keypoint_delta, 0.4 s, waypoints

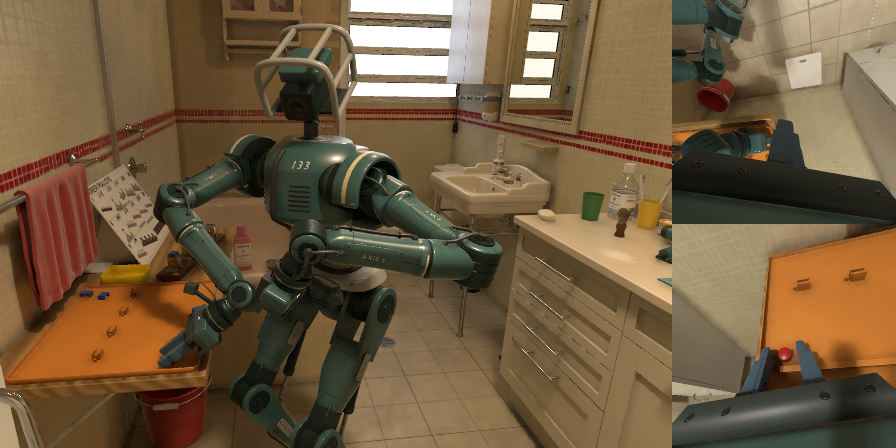R -352 569 858, -79 58 -21, -25 0 97, 34. L -124 452 755, -39 91 12, -30 0 -95, 0. Base. Camera 590, 0 30 95, 100 -2 0

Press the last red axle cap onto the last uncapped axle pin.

R500500500494498523506498475 L499500500500500501500500501 B500500500
